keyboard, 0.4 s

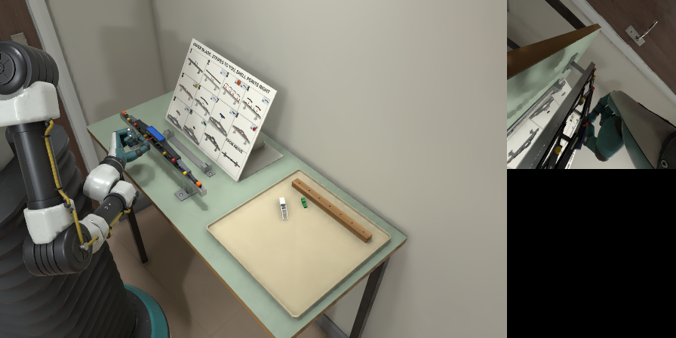R -317 791 982, 76 -3 64, -64 0 76, 0, tips 18 35 107, 19 53 108, 6 44 65, -10 40 59, -20 38 54. Base. Camera 916, 0 68 73, 100 0 0

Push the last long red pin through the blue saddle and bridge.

> d1 r1 w2
